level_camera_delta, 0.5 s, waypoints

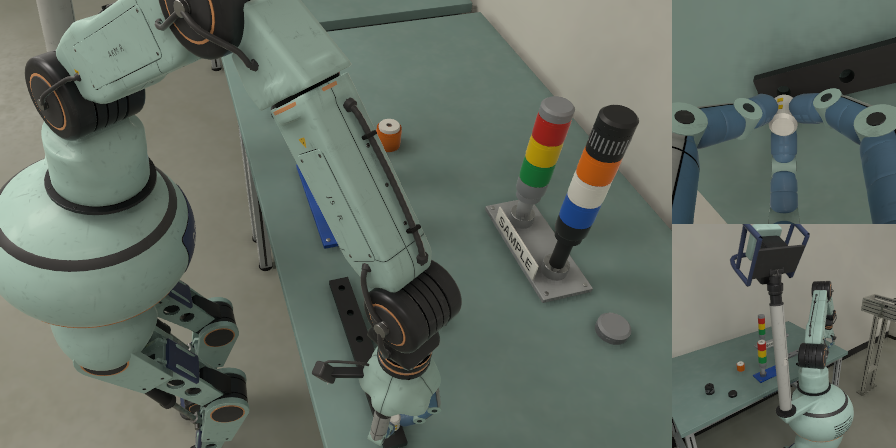R 83 756 367, 0 100 0, 51 0 86, 11, tips 0 -13 144, 11 6 144, -12 7 143. Base. Camera 804, 1 73 69, 100 -1 0

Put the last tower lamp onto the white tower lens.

R476381638500500500511t500525483i469482472m530482474
